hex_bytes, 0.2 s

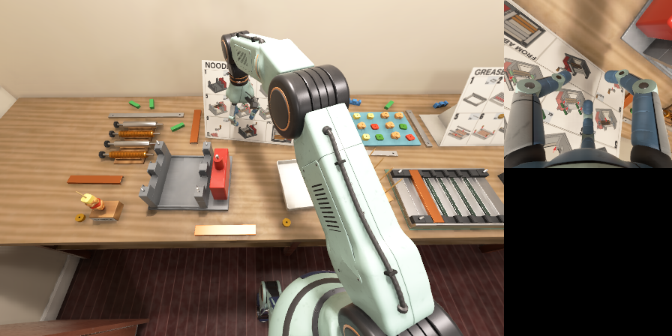R -40 556 587, 0 100 0, -100 0 -2, 58, tips 0 -37 147, 32 18 147, -32 19 146. Base. Head 0 57. Camera 696, 0 84 54, 100 0 0

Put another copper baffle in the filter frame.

80080080080080080096F80080080080080080080080080084F8F3800800800
